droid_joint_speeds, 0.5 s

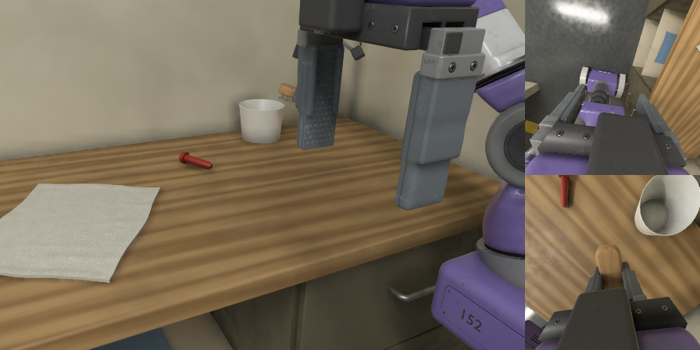R joints 55 17 -50 82 35 63 -77, 58 -698 151, 22 -16 -96, -58 -81 0, 35. L joints -39 35 0 69 -15 89 41, 425 -59 286, 0 0 -100, 0 -100 0, 94. Torso joints 205. Camera 614 151 387, -44 -81 -40, -88 47 3

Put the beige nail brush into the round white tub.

[0.12, 0.24, -0.03, -0.31, 0.27, -0.09, 0.60, 1.00, 0.00, 0.00, 0.00, 0.00, 0.00, 0.00, 0.00, 0.00, 0.000]
